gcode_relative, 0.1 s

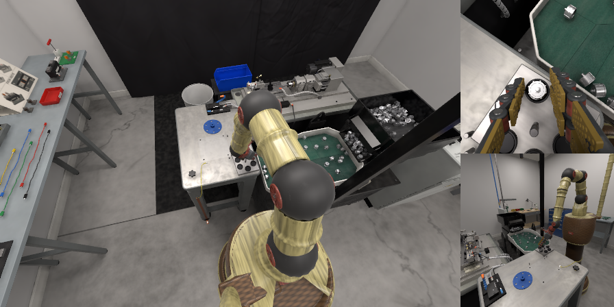R 574 -148 56, 28 -45 -85, -85 -53 0, 35. Base. Camera 44 169 1035, 50 -17 -85, -32 -95 0

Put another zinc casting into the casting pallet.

G91 G1 X0.2 Y0.0 Z2.9
